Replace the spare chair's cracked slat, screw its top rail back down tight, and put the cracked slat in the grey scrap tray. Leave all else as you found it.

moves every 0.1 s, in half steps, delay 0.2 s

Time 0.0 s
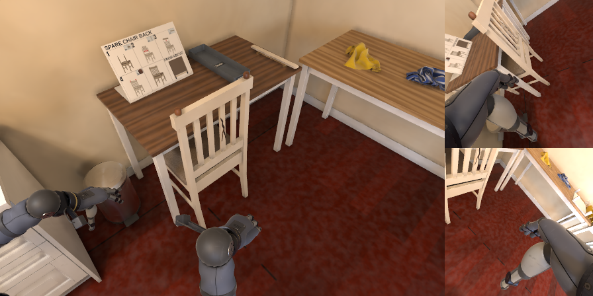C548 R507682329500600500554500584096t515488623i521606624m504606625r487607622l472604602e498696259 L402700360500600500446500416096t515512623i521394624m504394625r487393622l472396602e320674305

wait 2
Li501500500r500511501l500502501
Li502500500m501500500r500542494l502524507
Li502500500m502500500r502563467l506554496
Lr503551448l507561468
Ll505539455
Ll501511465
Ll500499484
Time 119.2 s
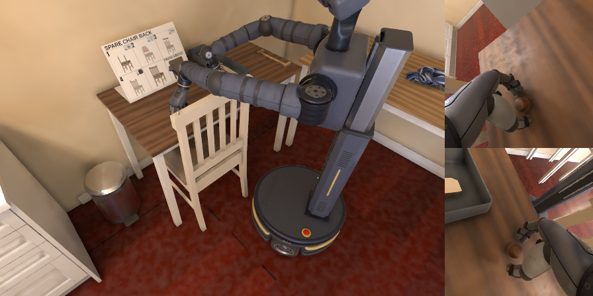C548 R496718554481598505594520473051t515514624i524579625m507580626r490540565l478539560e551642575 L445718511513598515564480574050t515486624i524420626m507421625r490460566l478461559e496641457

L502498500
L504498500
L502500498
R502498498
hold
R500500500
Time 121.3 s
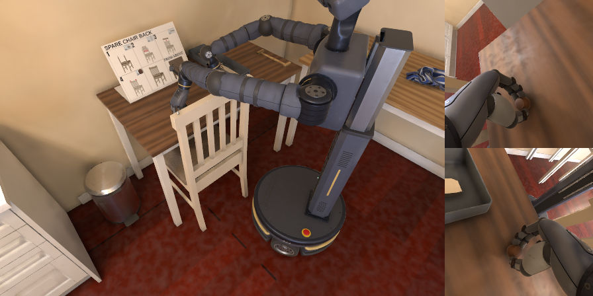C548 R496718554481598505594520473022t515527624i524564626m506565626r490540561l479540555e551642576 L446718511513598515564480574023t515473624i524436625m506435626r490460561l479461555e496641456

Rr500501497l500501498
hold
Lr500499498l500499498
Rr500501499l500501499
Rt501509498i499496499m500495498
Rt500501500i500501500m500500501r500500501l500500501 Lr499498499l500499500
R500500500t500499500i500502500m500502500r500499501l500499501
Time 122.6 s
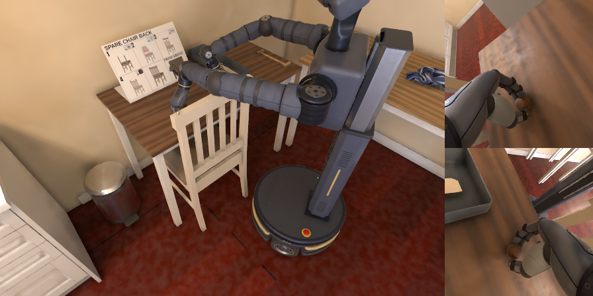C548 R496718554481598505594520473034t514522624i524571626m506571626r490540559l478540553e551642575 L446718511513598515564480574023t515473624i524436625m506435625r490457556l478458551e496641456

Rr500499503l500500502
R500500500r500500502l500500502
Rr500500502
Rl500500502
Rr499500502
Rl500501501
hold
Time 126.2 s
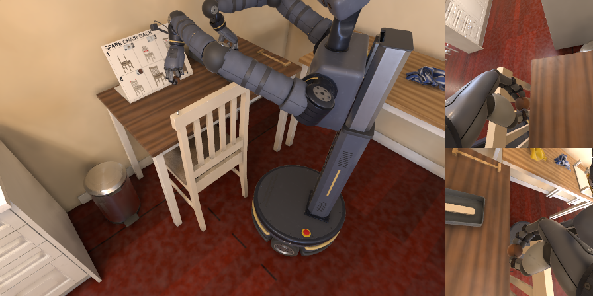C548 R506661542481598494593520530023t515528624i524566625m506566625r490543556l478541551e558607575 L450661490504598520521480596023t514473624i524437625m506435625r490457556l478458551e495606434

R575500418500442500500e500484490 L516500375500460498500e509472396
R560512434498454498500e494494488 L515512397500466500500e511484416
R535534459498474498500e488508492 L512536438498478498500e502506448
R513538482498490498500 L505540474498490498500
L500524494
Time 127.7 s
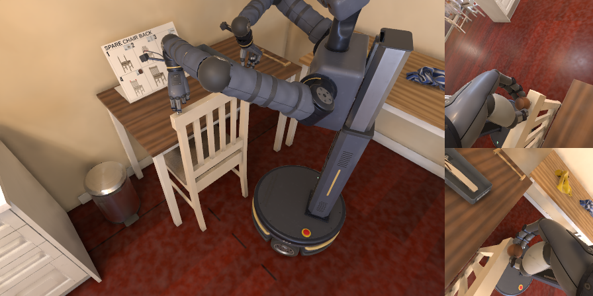C548 R525666521487598485567520572023t515528624i524566625m506566625r490543556l478541551e557606573 L454667458497598520484480597023t514473624i524436625m506435625r490457556l478458551e495602408

R502506500 L496504500
R502510500 L496506500
R500512498 L496510500
R500512498 L498510500
R500512500 L500510500
R500514500t500516496m501492498 L500512500
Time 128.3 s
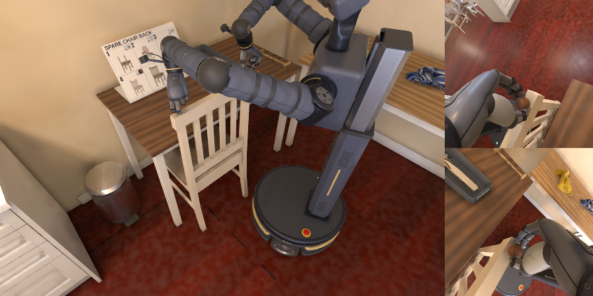C548 R525668521487598485567520572023t515528624i524566625m506566625r490543556l478541551e557607573 L453668458497598519484480597023t514473624i524436625m506435625r490457556l478458551e495603409

R500500500 L500498500t503483496
hold
R500496500
hold
hold
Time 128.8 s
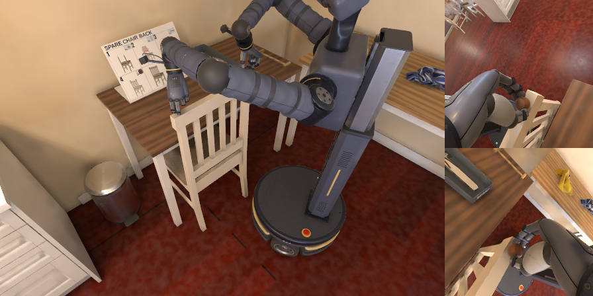C548 R525669521487598486567520572021t514530624i524565625m507565626r490543556l478541551e556607573 L453669458497598520484480597023t515473624i524436625m506435625r490457556l478458551e495604409

hold
L500500502
R502500502t503513496i498492498 L502500504
R502502504 L500502504
R498502504 L496502504
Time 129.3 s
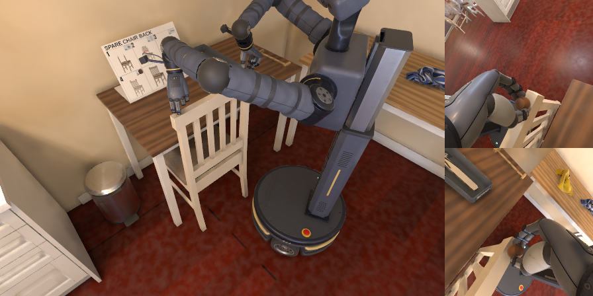C548 R525669521487598486567520572019t514530624i524565625m507565625r490543556l478541551e556607573 L453669458497598519484480597023t515473624i524436625m506435625r490457556l478458551e495603409

R498500500
R498500496 L496500498
hold
R502500498 L500500498
R504500500 L502500500
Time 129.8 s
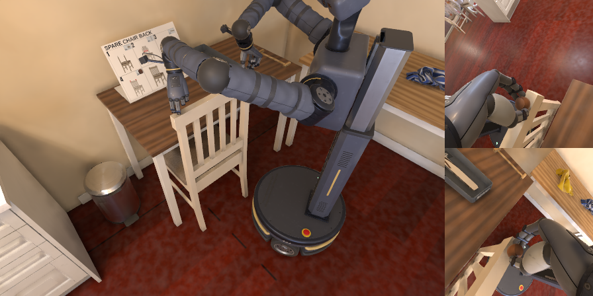C548 R525669520487598486567520572020t516530624i523565625m507564625r490543556l478541551e556607573 L453669458497598519485480597023t515473624i524436625m506435625r490457556l478458551e494604409

R502500504 L502502502
hold
R498502502 L498502502
R498506500 L496502500
R498510500 L498506500
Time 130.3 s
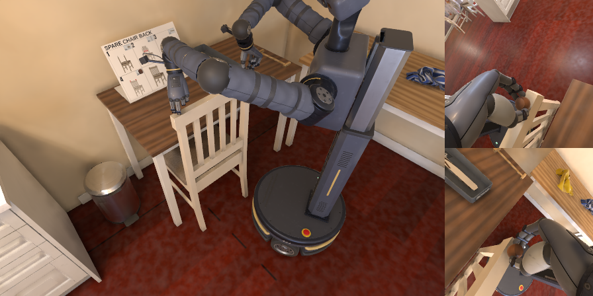C548 R525669521487598486567520572021t516529624i523565625m507565625r490543556l478541551e556608573 L453669458497598519484480597023t515473624i524436625m506435625r490457556l478458551e494604409

R498512500 L498510500
R498500500i499493498 L498500500t501483495i498509497
hold
R500500500t500517495
hold
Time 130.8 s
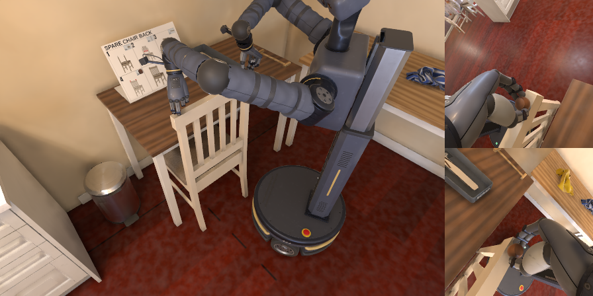C548 R525669521487598486567520572023t516527624i523566625m507565625r490543556l478541551e556608573 L453669458497598519484480597023t514473624i523436625m506434625r490457556l478458551e494604409

hold
hold
hold
hold
L500500500
R500502500 L500502500
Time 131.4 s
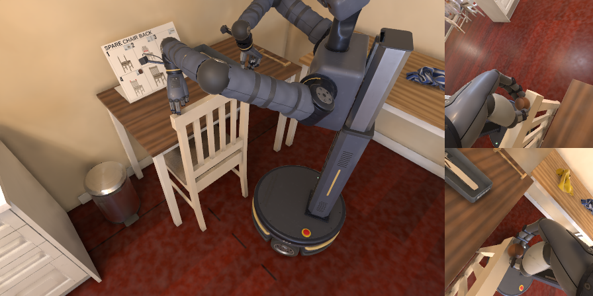C548 R525669521487598486567520572023t515528624i523566625m507565626r490543556l478541551e556608573 L453669458497598520484480597023t514473624i523436625m506435625r490457556l478458551e494604409

hold
R500504500 L500502500
L500504500
R502506500
L498504500
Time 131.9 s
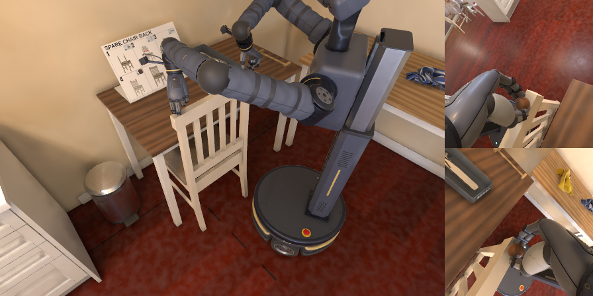C548 R525670521487598486567520572023t515528624i523566625m507565625r490543556l478541551e556608573 L453670458497598520484480597023t514473624i523436625m506435625r490457556l478458551e494604409

L498504500
R500508500500498500500
hold
R498500500500500500500
R500500500
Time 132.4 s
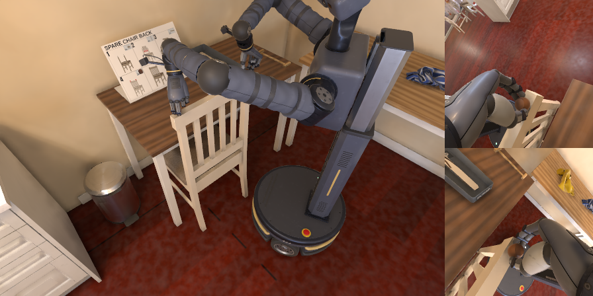C548 R525670521486598486566520572022t515527624i523565625m507564625r490543556l478541551e556608573 L453670458497598520485480597022t513473624i523437625m506435625r490457556l478458551e494604409

hold
Rt502517495m499493497 Lt504483495i499508498
hold
hold
hold
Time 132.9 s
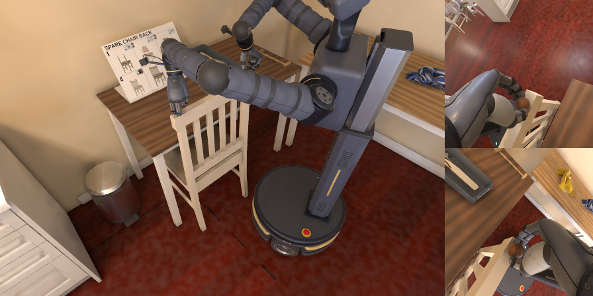C548 R525669521486598486567520572023t515528624i523566625m506565625r490543556l478541551e556608573 L453670458497598520484480597022t513472624i523437625m506435625r490457556l478458551e494604409

R500502500
R500504500
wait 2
R500504498
R500506498
Lt505483495
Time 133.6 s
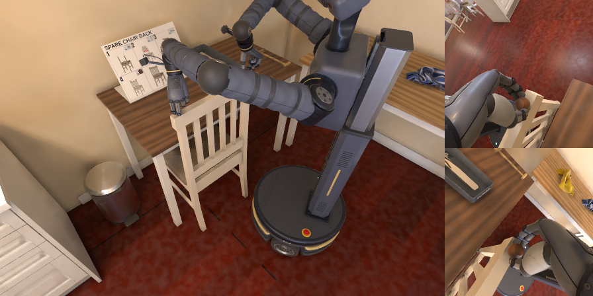C548 R525670521486598486567520572022t515527624i523566625m506564625r490543556l478541551e556608573 L453670458497598520485480597022t513472624i523437625m506435625r490457556l478458551e494604409

hold
R498506500
hold
hold
R498508500
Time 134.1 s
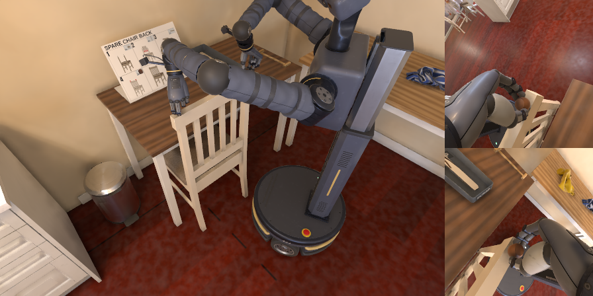C548 R525670521486598486567520572022t516527624i523566625m506564625r490543556l478541551e556608573 L453670458497598520485480597022t514472624i523437625m506435625r490457556l478458551e494604409

hold
R500510500
hold
R498500500t501517495i500494498m500495498
L498500500
